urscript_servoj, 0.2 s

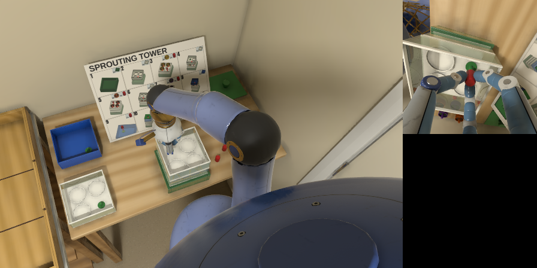R joints -4 10 12 120 -8 53 38, 407 72 148, -3 -8 -100, 96 -30 0, 12, tips 0 -14 146, 13 8 146, -11 6 146. Torso joints 543. Base. Camera -35 242 1047, 42 -27 -86, -41 -91 9
servoj([-0.0646, 0.1776, 0.2094, 2.0957, -0.1378, 0.9259, 0.6570])
rq_move(234)
set_thumb([0.000, -0.014, 0.146])
set_index([0.013, 0.008, 0.146])
set_middle([-0.011, 0.006, 0.146])
set_torso([0.543])
set_base([0.000, 0.000, 0.0000])

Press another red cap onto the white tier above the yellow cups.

servoj([-0.0654, 0.1869, 0.2080, 2.1010, -0.1418, 0.9119, 0.6603])
rq_move(254)
set_thumb([0.000, 0.002, 0.138])
set_index([-0.006, -0.003, 0.134])
set_middle([0.008, -0.004, 0.133])
